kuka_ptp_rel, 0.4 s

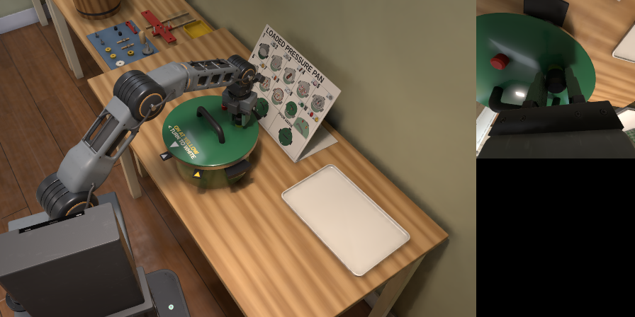R joints 68 47 68 0 66 161, 276 -532 203, 0 0 -100, -76 -65 0, 33. Torso joints 543. Base. Camera -696 -168 1254, 60 -22 -77, -35 -94 0

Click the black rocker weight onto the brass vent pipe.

PTP_REL {A1 0.06, A2 -0.31, A3 0.42, A4 -0.08, A5 -0.28, A6 -0.04}
GRIP(47.8)
